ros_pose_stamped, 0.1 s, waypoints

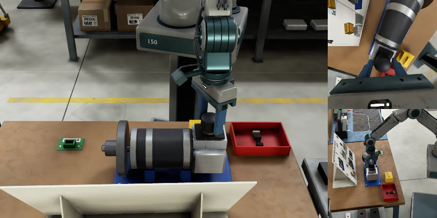R 597 216 172, 0 0 -100, -71 -70 0, 56. Camera 1317 315 741, -77 -23 -60, -29 96 0
pose: {position: {x: 0.5971, y: 0.2161, z: 0.1724}, orientation: {x: -0.923, y: 0.385, z: 0.000, w: 0.001}}
gripper: {position: 0.0561}

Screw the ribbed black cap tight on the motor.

pose: {position: {x: 0.5968, y: 0.2168, z: 0.1722}, orientation: {x: -0.970, y: 0.244, z: -0.001, w: -0.001}}
